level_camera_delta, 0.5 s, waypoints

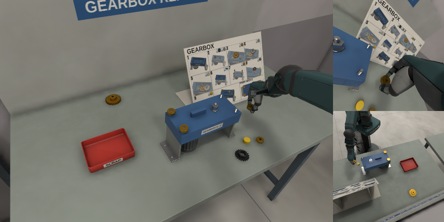R 334 551 617, 0 100 0, 0 0 100, 14, tips 15 26 124, 15 66 125, 6 44 63. Base. Camera 699, 2 69 73, 100 -3 0

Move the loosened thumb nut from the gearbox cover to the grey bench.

R595580464500518500486t500507499i501492498m500500500 B500500500
